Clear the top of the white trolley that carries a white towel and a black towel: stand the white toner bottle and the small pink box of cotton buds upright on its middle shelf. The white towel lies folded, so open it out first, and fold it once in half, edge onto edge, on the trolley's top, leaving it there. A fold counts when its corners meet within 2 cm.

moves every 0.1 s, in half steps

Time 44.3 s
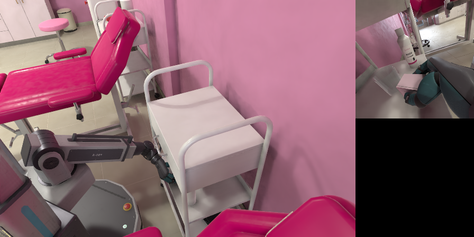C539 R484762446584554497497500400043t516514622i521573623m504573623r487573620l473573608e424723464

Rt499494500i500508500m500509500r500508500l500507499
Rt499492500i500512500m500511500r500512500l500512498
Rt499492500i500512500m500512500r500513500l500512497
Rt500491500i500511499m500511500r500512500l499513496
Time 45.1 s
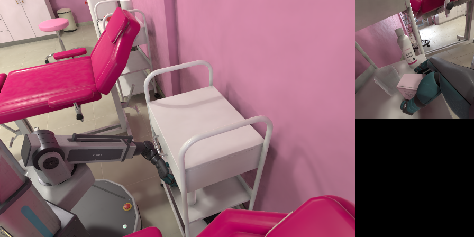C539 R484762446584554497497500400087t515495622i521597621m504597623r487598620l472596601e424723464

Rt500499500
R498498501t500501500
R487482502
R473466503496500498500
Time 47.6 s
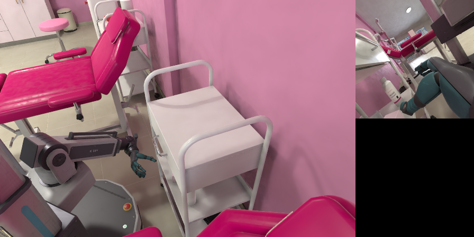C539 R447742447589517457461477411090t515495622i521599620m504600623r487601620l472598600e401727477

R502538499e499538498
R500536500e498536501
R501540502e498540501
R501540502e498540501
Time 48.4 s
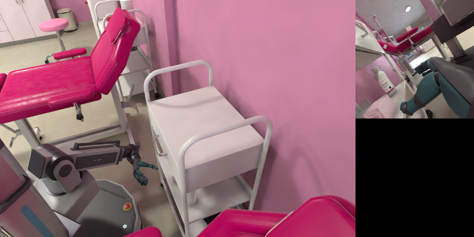C539 R447758447589516457461477411090t515495622i521599620m504600623r487601620l472598600e401744477

R500528500e498528501
R500534500e497534499
R501538502e500538500
R501534502e500534500
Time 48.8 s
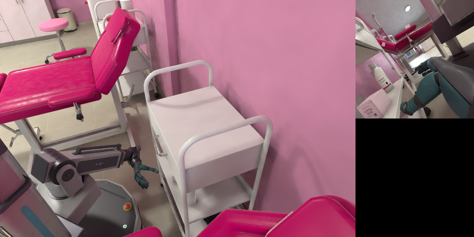C539 R447765447589517457461477411090t515495622i521599620m504600623r487601620l472598600e401751477

R500524500e500524500
R500528500e499528498
R502532499e500532500
R503540501e500540500
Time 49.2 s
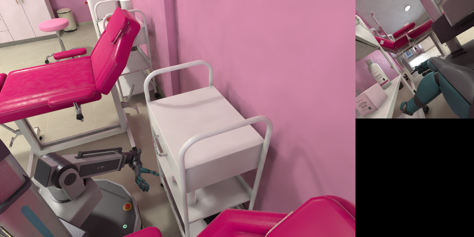C539 R447772446589517457461477411090t515495622i521599620m504600623r487601620l472598600e401757477

R501538502e498538501
R500530500e500530500
R500532500e497532499
R501534502e498536501
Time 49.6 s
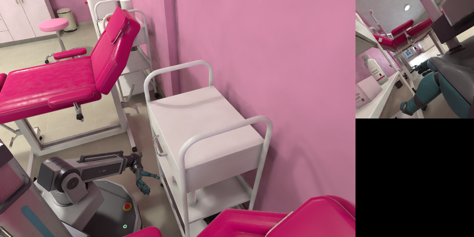C539 R447780447589517457461477411090t515495622i521599620m504600623r487601620l472598600e401765477

R501538502e498540501
R500544500e499544498
R500538500e498538501
R500540500e498538501
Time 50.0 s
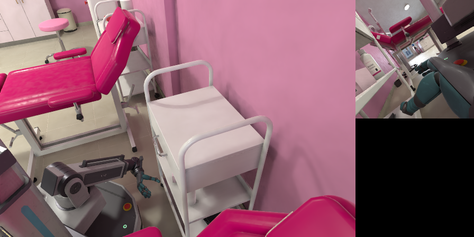C539 R447787447589517457461477411090t515495622i521599620m504600623r487601620l472598600e401773477

R500536500e498536501
R501532502e498534501
R501526502e500528500
R500520500
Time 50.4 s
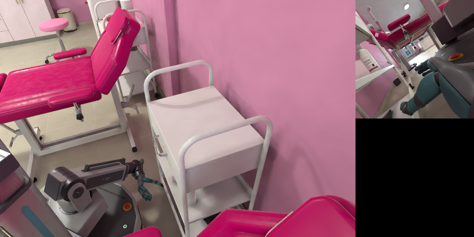C539 R447794447589517457461477411090t515495622i521599620m504600623r487601620l472598600e401781477

Re499510498
hold
hold
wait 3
Rt500499500i501501500r500495500l500499500
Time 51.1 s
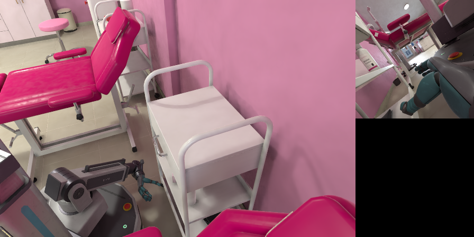C539 R447795447589517457461477411090t515495622i521599620m504600623r487601620l472598600e400782477

Rt500497500i502503499m501502500r500475499l501486505
Rt500496500i503504499m502504500r502446484l504460502
Rt500496500m502504500r503441467l508443485
Rm501503500r503459464l509450468
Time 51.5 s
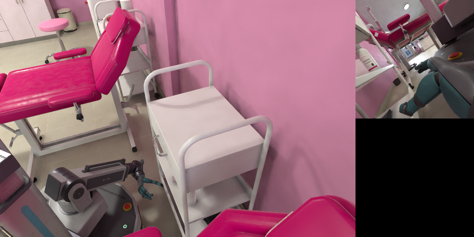C539 R447795447589517457461477411093t515491622i524603619m506603623r489550607l476560603e400782477

Rr501482475l506473472
Rr501495487l503491484
Rr501498494l502499493
R511504502501496502500t500503500i500497501m500497500r501499495l502499495
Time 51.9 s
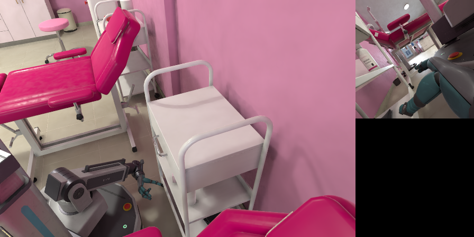C539 R447795447589517457461477411093t515490622i524603619m506605623r491532581l481533574e400782477

R529514505503490508500t500507500i500494502m500494500
R547524505502484513500t500510500i500491503m500491500
R559528509502476518500t500511500i500490503m500489500
R565528512500472522500t500511500i500490502m500489500
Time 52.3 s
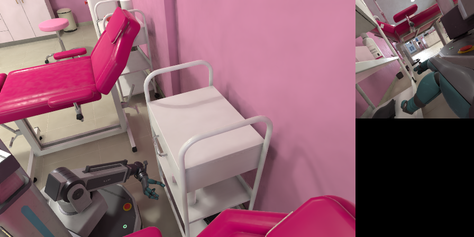C539 R454799448591523465470476408084t515498622i524596621m506598623r492532578l482532571e404782475

R566526509493470522500t500511500i500490501m500489500
R568524505485472522500t500510500i500489501m500489500
R572522503478476521500t500508500i500495500m500495500
R574520504474480519500t500506500i500496500m500495500
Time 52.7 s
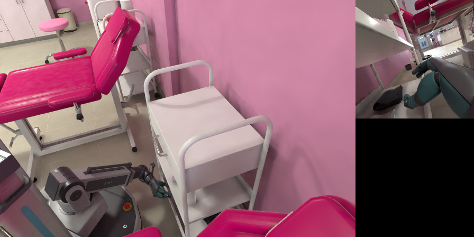C539 R471805450591537481496464407056t515512622i524582623m506583623r492532578l482532571e411784470

R576516503473480520500i500498500
R569512503474480522500t500499500
R557510503477478523500t500500499
R547510505480476525500t500501500i500499500m500497500
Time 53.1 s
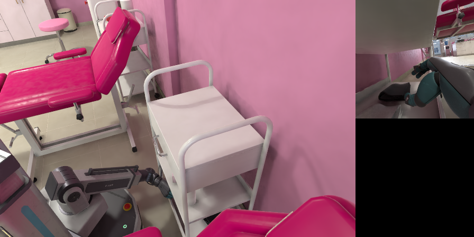C539 R485809451586549486516448416052t515514622i524580623m506581623r492532578l482532571e420786467

R540510510483476525500t500499500i500502500m500499500
R534514519489476527500t500501500m500499500
R530518528493474526500t500508499i500498500m500497499r500499498l501500498
R527522537499470524500t500501500i500499500m500501500r499500500l500501500
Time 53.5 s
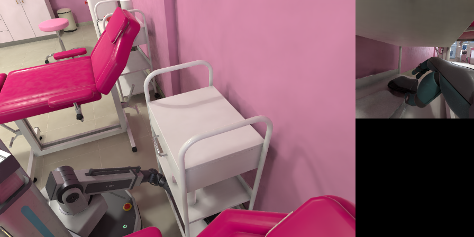C539 R492812454578562494537446424051t515515622i524582623m506579623r492532578l482532571e424783463

R524524544507468522500t500502500i500501500m500499500
R521524546512468518500t500496500i500500499m500502500r500500501l500500501
R519522543515468516500i500499500
R514520536521470517500i500499500
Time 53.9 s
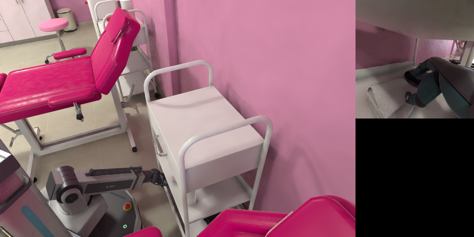C539 R497818464566573517563459434049t515516622i524580623m506579623r491531578l481532571e428781461

R510518529525474517500
R508514523527478518500
R508512519525480520500
R507510514523484516500
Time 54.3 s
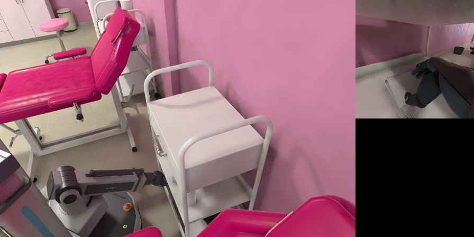C539 R499821471551575541577480440050t515515622i524580623m506580623r491531579l481532571e432778455

R507506510517488511500
R504502507512492507500
R501502502505496504500
hold
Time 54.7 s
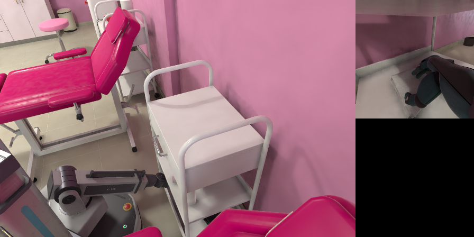C539 R499822473544574551582490443050t515515622i524580623m506580623r491531579l481532571e434777452

hold
hold
R512508507498500497500
R519518511497500495500
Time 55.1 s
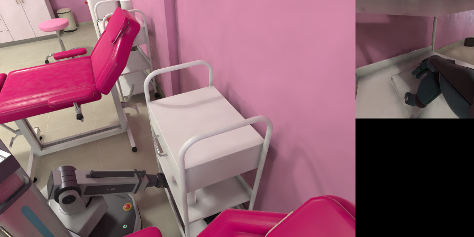C539 R501823473545574550582489443050t515515622i524580623m506580623r491531579l481532571e435778452

R515524509
R505524504499500498500
R500516500
hold
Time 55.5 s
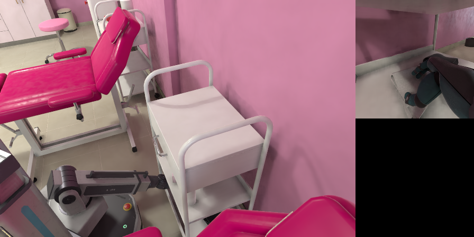C539 R502827474546574550582487444050t516515622i524580623m506580623r491531579l481532571e436782454

Rt500502500i500499500m500498500r500500499
Rt500508500i499497500m500496500r500499497l501500497
Rt500513498i499494500m500493499r500499496l502499496
Rt500517497i499492499m500491498r500499496
Rt500515496i500491499m500491498r500499496l502500496
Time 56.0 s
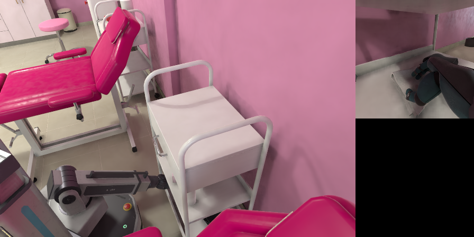C539 R502827474546574550582487444033t516526620i523575623m506574622r492530575l483531567e436782454

Rt500512497i500491499m500491498r500499496l502500496
Rt500508498i500493499m500492499r500499496
Rt500506499i500494499m500492499r500499496l501499496
Rt500505499i500495499m500494499r500499496l500499496
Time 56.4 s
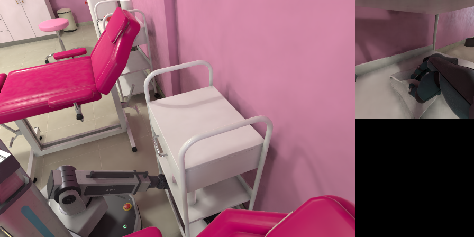C539 R502827474546574550582487443012t516538617i523565622m506565621r492529571l484531562e436782454

Rt500504499i500496499m500495499r500499496
Rt500504500i500496500m500495500r500499496l500500497
Rt500504500i500497500r500499496
Rt500504499i500497500m500496499r500500496
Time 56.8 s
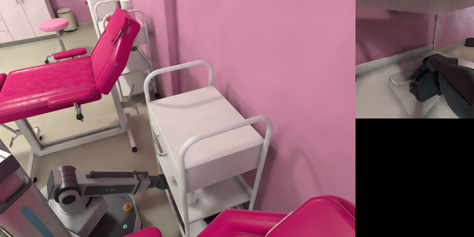C539 R502827474546574550582487443004t516542618i523561621m506560621r492528567l483530558e436782454

Rt500506498i499495499m499495498l500501499
Rm499494498
Ri499495499r500501498
Rt501507498r500501498
R500498500i500494500m500494499r500501498
R491486497
R480474492497500499500t501508497i499493499m500493498
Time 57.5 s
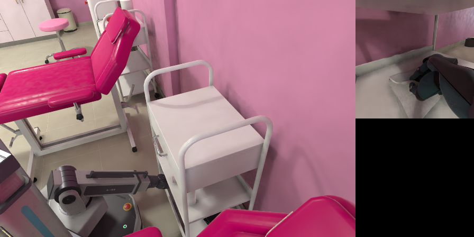C539 R501826474546574550582487443003t516541619i523559622m506558621r492529564l483531556e436781453

R477472487492504496500t501510496i499493498m500493497
R480478484486510493500t501511496i499493498m500493497
R488486482478516488500
R494492480474518486500i499492498
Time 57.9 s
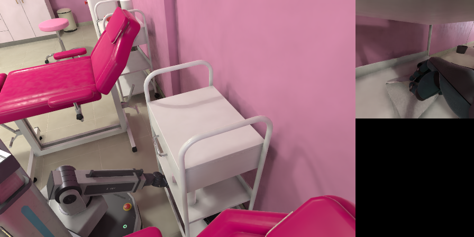C539 R497821470553576539577477440002t516542619i523559622m507558622r492529564l483531556e430778455

R495492477474520486500
R494486476475524488500m499492497
R487482470478526488500
R480478463480528487500t501511496
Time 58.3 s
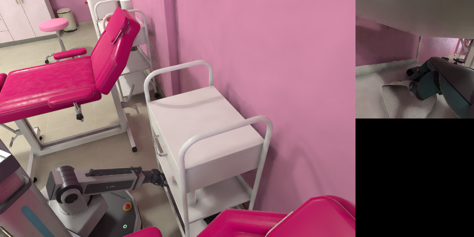C539 R496818463564575515563459434002t516542619i524559622m506558622r492529564l483531556e427780460

R473476458481530486500
R470474458484532487500m500491496
R464476456485532488500i499491498
R460478457485532488500
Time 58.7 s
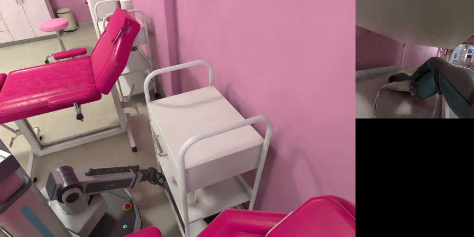C539 R489812453572569491543446428001t516542619i524559622m507558623r492529564l483531556e423780463

R455478460485532491500
R447480463486534493500t501511496
R438484464486536497500
R432486466487536502500
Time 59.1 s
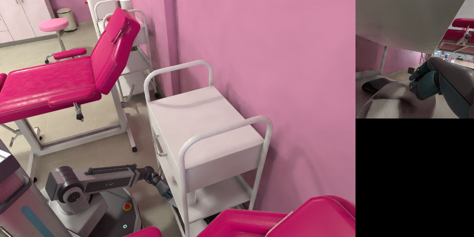C539 R478807444571563467522436426001t516543619i524559622m507558623r492529564l483531556e418781466

R428492466487534506500m498490496
R423500467488534508500
R418506473489534509500t502511496
R412510483491532508500i498491497
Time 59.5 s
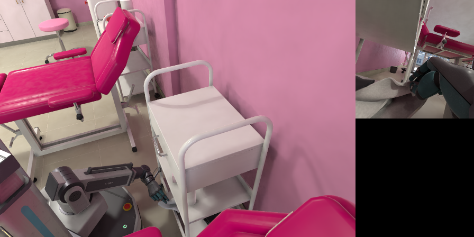C539 R461806437558562447508431428001t514542619i524558622m506558623r492529564l483531556e412781468

R413510507493522507500t503512495m500490495
R422506530496512508500
R441504538
R463504534499500506500
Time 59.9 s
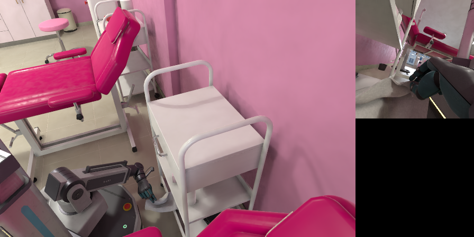C539 R444807441550561439503428430001t515543619i525559622m506558623r492529564l483531556e403782474

R482502519
hold
hold
hold
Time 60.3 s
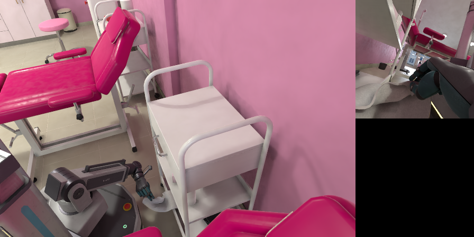C539 R441807443549562439505428431001t515543619i525559622m506558623r492529564l483531556e401782476

hold
hold
hold
hold
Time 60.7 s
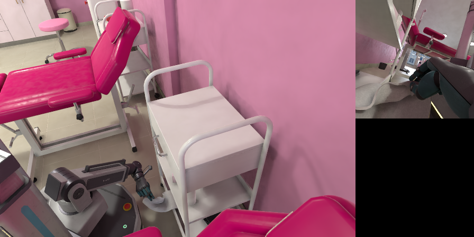C539 R441807443549562439505428431001t515543619i525559622m506558623r492529564l483531556e401782476

hold
hold
hold
hold
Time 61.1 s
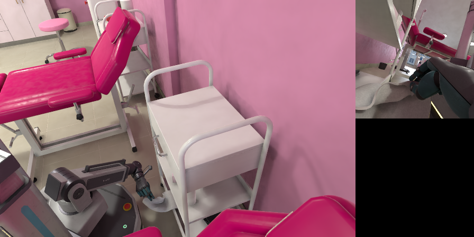C539 R441807443549562439505428431001t515543619i525559622m506558623r492529564l483531556e401782476

hold
hold
hold
hold
